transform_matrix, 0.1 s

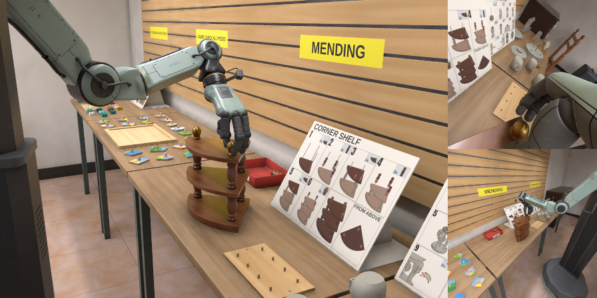R 252 -553 248, 0 0 -100, -97 -24 0, 45, tips 19 24 148, 30 89 150, 8 88 149, -13 49 79. Base. Camera -854 -305 576, 94 -19 -29, -20 -98 0
matrix: 0.242 -0.970 -0.001 0.252 -0.970 -0.242 -0.002 -0.553 0.001 0.002 -1.000 0.248; gripper: 0.045; thumb: 0.019 0.024 0.148; index: 0.030 0.089 0.150; middle: 0.008 0.088 0.149; ring: -0.013 0.049 0.079
base: 0.000 0.000 0.000

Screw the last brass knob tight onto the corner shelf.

matrix: 0.447 -0.895 -0.001 0.251 -0.895 -0.447 -0.002 -0.552 0.001 0.002 -1.000 0.248; middle: 0.008 0.089 0.149
